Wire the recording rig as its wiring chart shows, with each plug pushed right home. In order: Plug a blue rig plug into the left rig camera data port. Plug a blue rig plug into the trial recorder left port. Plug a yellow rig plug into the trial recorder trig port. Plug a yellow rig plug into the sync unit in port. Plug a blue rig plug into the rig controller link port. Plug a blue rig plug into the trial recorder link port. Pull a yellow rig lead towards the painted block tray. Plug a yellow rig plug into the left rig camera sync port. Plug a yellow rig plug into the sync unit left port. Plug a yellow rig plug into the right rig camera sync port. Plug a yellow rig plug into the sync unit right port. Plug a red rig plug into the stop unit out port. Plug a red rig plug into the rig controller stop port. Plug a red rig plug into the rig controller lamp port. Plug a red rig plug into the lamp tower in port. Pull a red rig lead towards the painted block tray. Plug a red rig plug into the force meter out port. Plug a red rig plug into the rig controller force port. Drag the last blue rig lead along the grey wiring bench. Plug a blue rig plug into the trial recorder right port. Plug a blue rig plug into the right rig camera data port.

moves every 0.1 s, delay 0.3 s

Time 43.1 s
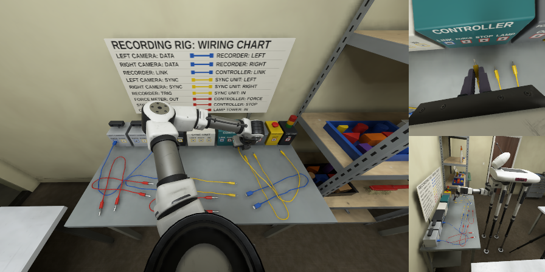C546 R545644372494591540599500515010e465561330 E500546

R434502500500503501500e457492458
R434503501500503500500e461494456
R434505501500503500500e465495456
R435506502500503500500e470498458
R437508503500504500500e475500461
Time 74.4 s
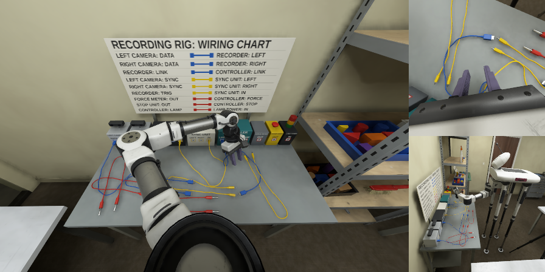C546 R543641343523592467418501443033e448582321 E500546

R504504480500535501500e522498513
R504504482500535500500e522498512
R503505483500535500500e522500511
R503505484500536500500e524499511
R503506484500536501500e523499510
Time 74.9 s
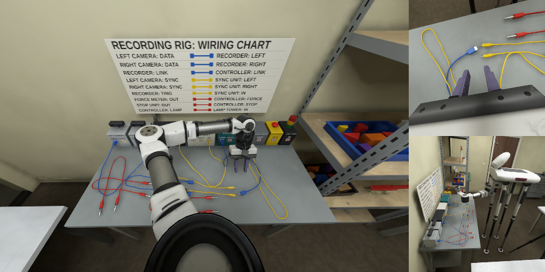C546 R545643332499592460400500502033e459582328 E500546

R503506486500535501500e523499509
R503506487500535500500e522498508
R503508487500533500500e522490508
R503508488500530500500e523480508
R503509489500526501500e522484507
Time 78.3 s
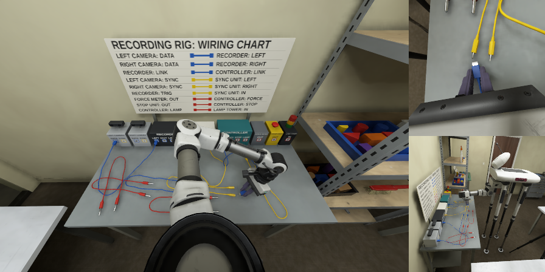C546 R548665316462591487469500595016e486584337 E500546

R485473509500483500500e472486494
R480477511500473500500e464487491
R478482512500467500500e461491488
R479487511500465500500
R480487512499464500500
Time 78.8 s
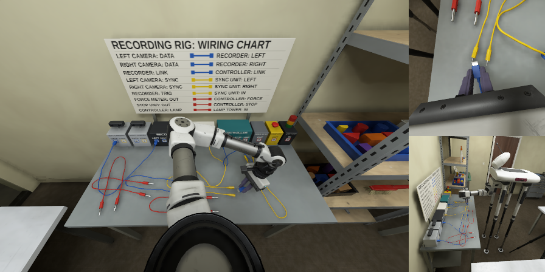C546 R545657318463592483459500591016e479581336 E500546

R479491512499464500500e462496482
R478491514500464500500
R477492515500464500500
R476493515500464500500e462498474
R474494516500464500500e463497472
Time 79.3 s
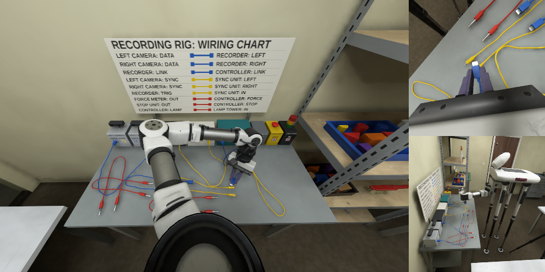C546 R534649324480591465414500550016e459577328 E500546

R473494517500464500500e466497471
R472495518500464500500e467499469
R472495519500465500500
R471496520500465500500
R470497520500465500500
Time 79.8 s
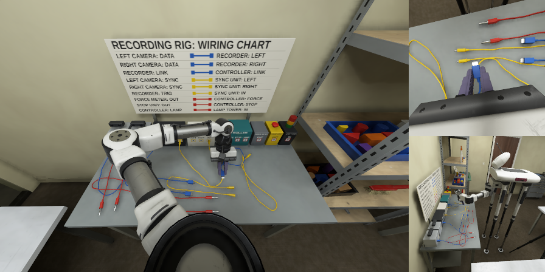C546 R522646332505591460401500488016e440576315 E500546

R469498520500464500500
R469498520500464500500
R469499520500465500500
R469500521500465500500
R468501521500464500500
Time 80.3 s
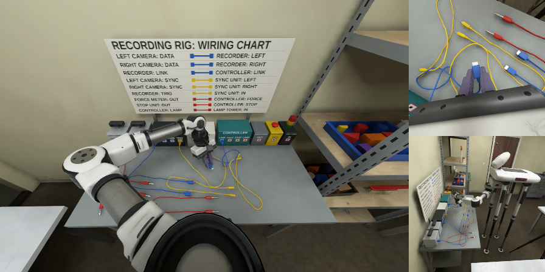C546 R507644342528591470427500432016e426577298 E500546

R468501521501464500500
R469501520501464500500e491475477
R469501519500465500500e493472481
R469502519500464500500e494481481
R470503519500464500500e494492481
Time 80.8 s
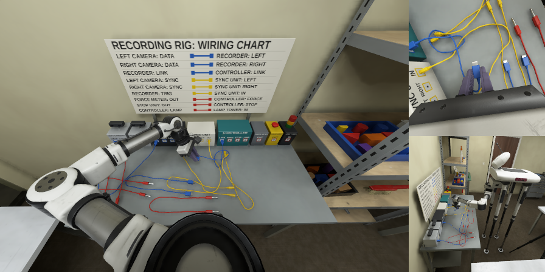C546 R491644353540591493482500402016e418579282 E500546

R471504518500464500500e496491485
R472503518501464500500e498487489
R473504516501464500500e500485494
R475504515500464500500e501483497
R476505515500464500500e503482502
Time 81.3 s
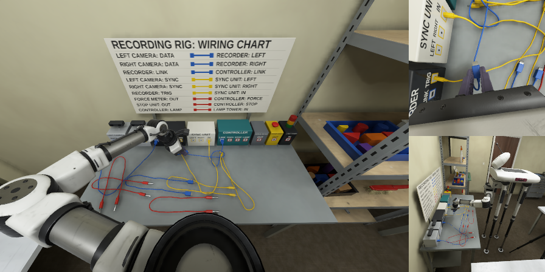C546 R476645363537591518545500411016e415569274 E500546

R476506515500463500500
R477506514500465500500
R479506514500468500500
R481507514500473500500
R484508516500478500500e505502516
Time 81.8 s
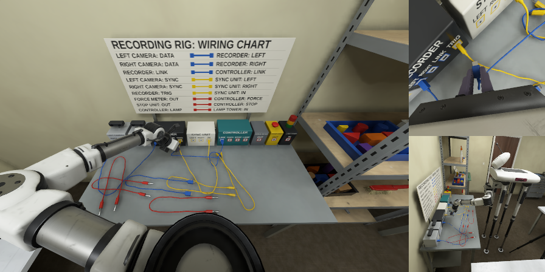C546 R463648371519591536589500455016e416561273 E500546

R487509516500484500500
R492508515
R496506510
R499503505
R500501501500499500500
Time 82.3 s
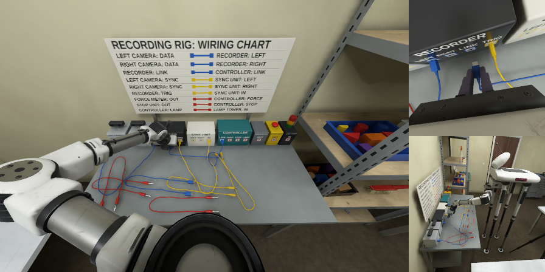C546 R454652379501591541600499498016e418561280 E500546

hold
hold
hold
hold
hold
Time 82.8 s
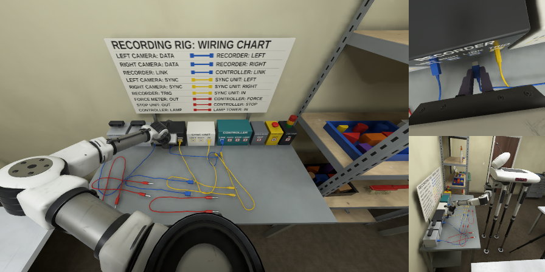C546 R453653381500591541600500501016e419563282 E500546

R501500502
R502500505498500500500
R502500507
R502500507498500500500
R501500505
R500499505
R500499505
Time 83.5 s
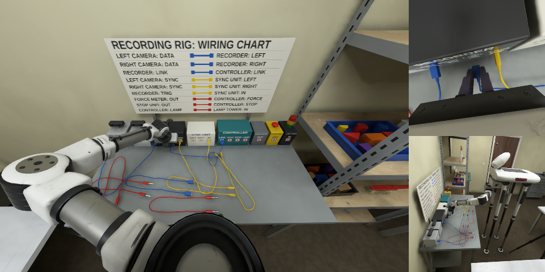C546 R453653383500592539600500500016e420563284 E500546

R501500505
R500500505
R500501506
R500501508
R500501509e504499508
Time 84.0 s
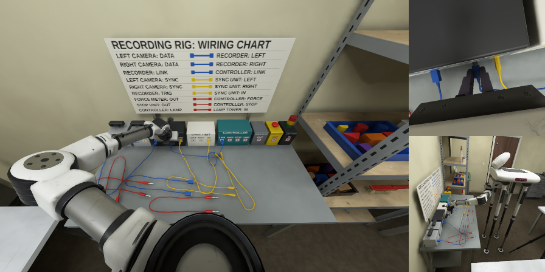C546 R454653386500593538600500500016e420564286 E500546

R500501510e504499508
R500501511501500500500e503501506
hold
hold
R500501505
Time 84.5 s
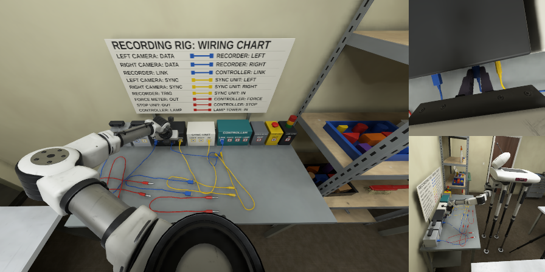C546 R453653388500593537600500501016e422564289 E500546

R500501502
R500501501
hold
hold
R501501502500500500510
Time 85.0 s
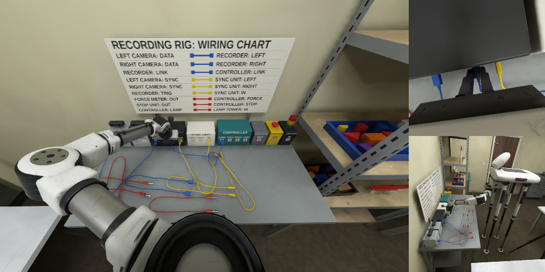C546 R453653388500593537600500501016e422564289 E500546

R500501502500500500508
hold
hold
hold
hold
R502494497
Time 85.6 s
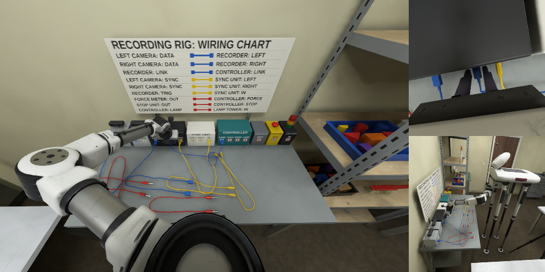C546 R453653388500593537600500501026e422564288 E500546

R504484493
R512475486500498500500
R523474478499495500500e501474491
R535479472497492500500e505473498
R545486468496490500500e508476504
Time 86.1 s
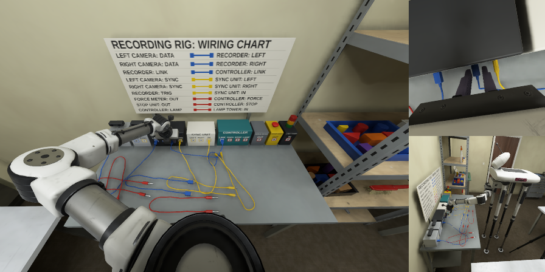C546 R455649386500593538600500501024e421562287 E500546

R552492466496489499500e511482511
R554496466496490499500e512487515
R554500466496490499500e509504519
R554502467496491499500e508514522
R555504467497491499500
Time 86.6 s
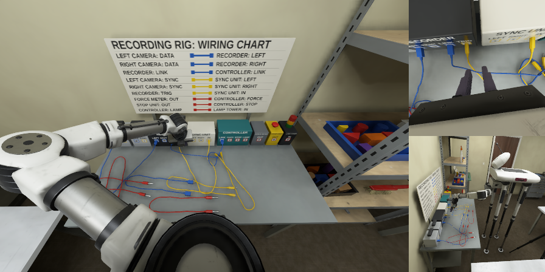C546 R475641371495594533599500517024e424551287 E500546

R554505467497491499500
R555507467497491499500e524506536
R554508468497492499500e528506538
R554509468497492498500e533510539
R554510468497491498500e537515540
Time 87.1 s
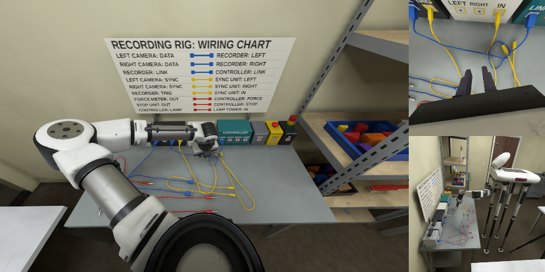C546 R503642354491596526595500533024e430554299 E500546

R553513467496490498500e543518540
R551515469496490498500e545520537
R547516471497490498500e544522532
R541517475497491498500e540522526
R533517479498493498500
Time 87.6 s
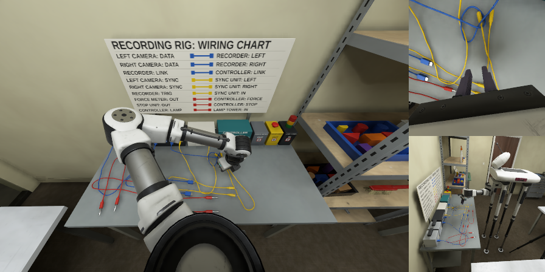C546 R530648337490598519588500547024e448560320 E500546

R525518484498495498500
R516517489499497499500
R509514495
R504509498
hold
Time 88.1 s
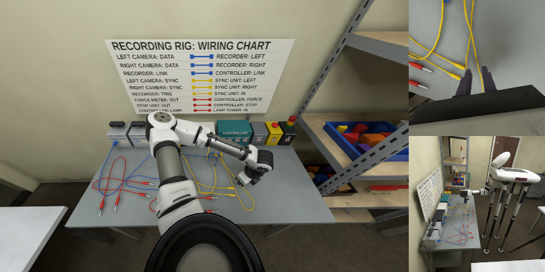C546 R547657326490598514581500558024e467571332 E500546

hold
R500500500
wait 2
R500506500
R499512499
R499514499
R499513500e503506502
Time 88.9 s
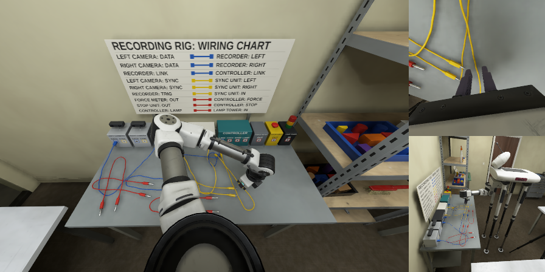C546 R549660325490598514581500559024e470575333 E500546

R500510500e503502501
R500507500
R500503500
hold
hold
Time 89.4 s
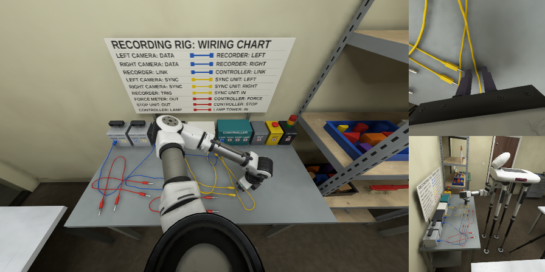C546 R549665325490598514581500559024e471577334 E500546

R500502500500500500476
hold
hold
hold
hold
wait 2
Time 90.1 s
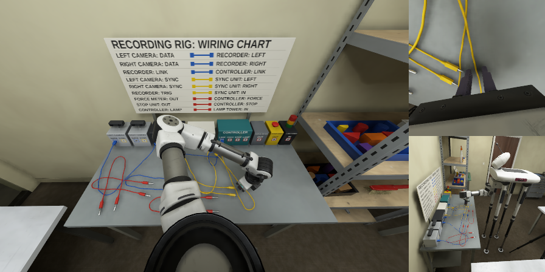C546 R549665325489598514581500558016e472577334 E500546

hold
R505500500
R511497498
R519494495
R526493492
R533494490e534503509
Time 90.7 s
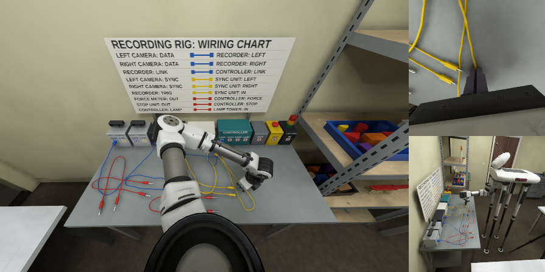C546 R550665324490598514581500559003e472577334 E500546

R537495489e540505508
R540496488e541506507
R541498487e542507505
R541499488e543505503
R541498488500500499500
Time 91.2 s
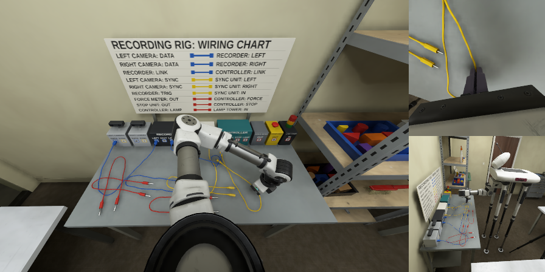C546 R565663320489598514581500559003e486580337 E500546

R540499488
R540500488
R540501488e542505494
R539502488e540502493
R536501489
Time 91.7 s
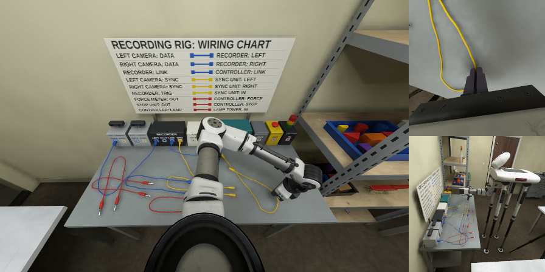C546 R586662314490598514581500559003e508583338 E500546

R531502491
R526503492
R521504494
R516504495
R511504497
